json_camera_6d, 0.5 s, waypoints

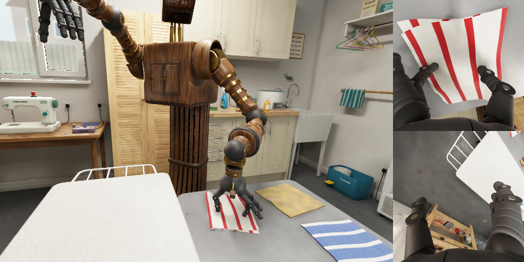R -401 -276 579, -3 97 24, 88 14 -45, 126, tips 0 -75 145, 23 74 147, 0 74 147, -23 74 147. L 128 294 744, -2 97 25, -96 -8 25, 78, tips 0 48 145, 23 -102 129, 0 -48 146, -23 -103 129. Camera 1220, 3 -97 -24
{"right": {"position": [-0.401, -0.276, 0.579], "rotation": [0.474, -0.201, 0.858, 0.880, 0.141, -0.453], "gripper": 0.126, "thumb": [0.000, -0.075, 0.145], "index": [0.023, 0.074, 0.147], "middle": [0.000, 0.074, 0.147], "ring": [-0.023, 0.074, 0.147]}, "left": {"position": [0.128, 0.294, 0.744], "rotation": [-0.263, 0.232, -0.936, -0.965, -0.080, 0.252], "gripper": 0.078, "thumb": [0.000, 0.048, 0.145], "index": [0.023, -0.102, 0.129], "middle": [0.000, -0.048, 0.146], "ring": [-0.023, -0.103, 0.129]}}

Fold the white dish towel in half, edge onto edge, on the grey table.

{"right": {"position": [-0.401, -0.275, 0.579], "rotation": [0.474, -0.201, 0.857, 0.880, 0.141, -0.453], "gripper": 0.126, "thumb": [0.000, -0.075, 0.145], "index": [0.023, 0.074, 0.147], "middle": [0.000, 0.074, 0.147], "ring": [-0.023, 0.074, 0.147]}, "left": {"position": [0.127, 0.299, 0.734], "rotation": [-0.572, 0.180, -0.800, -0.820, -0.147, 0.553], "gripper": 0.079, "thumb": [0.000, 0.049, 0.146], "index": [0.023, -0.103, 0.129], "middle": [0.000, -0.048, 0.147], "ring": [-0.023, -0.102, 0.129]}}
